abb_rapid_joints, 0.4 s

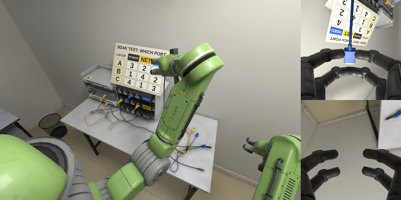R joints 10 -11 62 72 35 -113 -49, 596 -301 1058, 49 -13 -86, 26 97 0, 40, tips 18 -28 131, 18 28 130, -18 28 131, -18 -28 131. L joints -26 12 74 74 -9 -134 -22, 567 194 1414, 70 58 -42, -64 77 0, 14, tips 18 13 130, 18 -17 130, -18 -5 132, -18 5 131. Torso joints 798. Base. Head 25 41. Camera 110 34 1653, 68 32 -66, 42 -91 0
T_ROB_R: MoveAbsJ [10.1,-10.8,61.7,72.0,34.5,-113.2,-48.6], vmax, fine, tool0;
T_ROB_R: g_MoveTo 40.0;
T_ROB_R: Set_thumb [18.4,-28.1,130.6];
T_ROB_R: Set_index [18.4,27.8,130.5];
T_ROB_R: Set_middle [-18.4,27.7,130.8];
T_ROB_R: Set_ring [-18.4,-28.0,130.5];
T_ROB_L: MoveAbsJ [-25.5,12.1,74.3,74.0,-9.1,-133.5,-22.0], vmax, fine, tool0;
T_ROB_L: g_MoveTo 14.2;
T_ROB_L: Set_thumb [18.3,13.0,129.9];
T_ROB_L: Set_index [18.4,-17.3,130.5];
T_ROB_L: Set_middle [-18.4,-4.8,131.6];
T_ROB_L: Set_ring [-18.4,4.9,131.3];
Set_torso [798.2];
Set_base [0.0,0.0,0.0];
Set_head [24.9,41.3];

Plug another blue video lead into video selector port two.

T_ROB_R: g_MoveTo 39.9;
T_ROB_R: Set_index [18.4,27.9,130.4];
T_ROB_R: Set_middle [-18.4,27.8,130.7];
T_ROB_R: Set_ring [-18.4,-28.0,130.4];
T_ROB_L: MoveAbsJ [-25.1,-0.1,72.0,82.3,-11.1,-128.3,-20.1], vmax, fine, tool0;
T_ROB_L: g_MoveTo 0.0;
T_ROB_L: Set_thumb [18.3,6.5,126.5];
T_ROB_L: Set_index [23.4,-6.3,126.0];
T_ROB_L: Set_middle [-18.4,8.2,123.6];
T_ROB_L: Set_ring [-18.4,-8.1,123.8];
Set_base [0.0,0.1,0.0];
Set_head [24.8,41.3];
